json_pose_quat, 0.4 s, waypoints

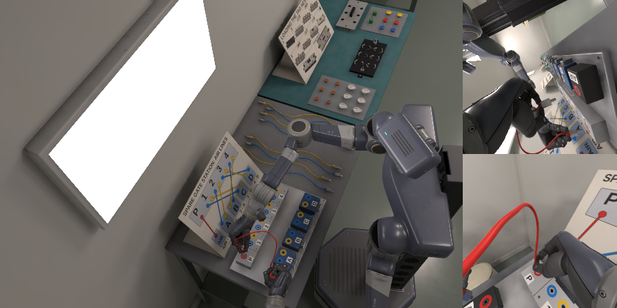R 569 207 111, -15 58 -80, 96 28 2, 0, tips 13 35 126, 17 54 126, 6 44 66, -10 42 58, -21 41 53. L 453 266 135, 58 -77 -27, 78 62 -7, 0, tips 17 -35 107, 19 -55 108, 7 -45 62, -10 -43 56, -22 -41 51. Base. Camera 369 759 1633, 16 -53 -83, -98 -14 -11
{"right": {"position": [0.569, 0.207, 0.111], "rotation": [0.247, -0.566, -0.762, -0.196], "gripper": 0.000, "thumb": [0.013, 0.035, 0.126], "index": [0.017, 0.054, 0.126], "middle": [0.006, 0.044, 0.066], "ring": [-0.010, 0.042, 0.058], "little": [-0.021, 0.041, 0.053]}, "left": {"position": [0.453, 0.266, 0.135], "rotation": [0.529, 0.329, 0.727, -0.289], "gripper": 0.000, "thumb": [0.017, -0.035, 0.107], "index": [0.019, -0.055, 0.108], "middle": [0.007, -0.045, 0.062], "ring": [-0.010, -0.043, 0.056], "little": [-0.022, -0.041, 0.051]}, "base": [0.000, 0.000, 0.000]}

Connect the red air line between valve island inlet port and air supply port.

{"right": {"position": [0.572, 0.205, 0.105], "rotation": [0.253, -0.582, -0.757, -0.155], "thumb": [0.016, 0.047, 0.122], "index": [0.018, 0.044, 0.124]}, "left": {"position": [0.452, 0.264, 0.110], "rotation": [0.542, 0.331, 0.716, -0.288], "thumb": [0.018, -0.042, 0.103], "index": [0.020, -0.049, 0.104], "middle": [0.007, -0.045, 0.063], "little": [-0.021, -0.041, 0.051]}}
